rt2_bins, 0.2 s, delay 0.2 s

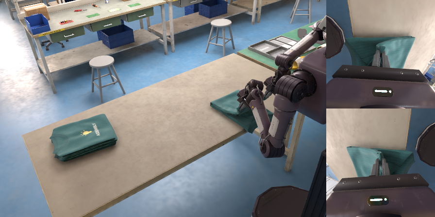R 435 -102 110, 41 0 -91, -91 0 -41, 7. L 440 108 108, 41 0 -91, 91 0 41, 4. Base. Camera -546 1187 1147, 71 -40 -58, -54 -84 -8

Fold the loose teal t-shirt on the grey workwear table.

0 128 128 128 128 128 128 241 128 128 128 128 128 128 250 128 128 128
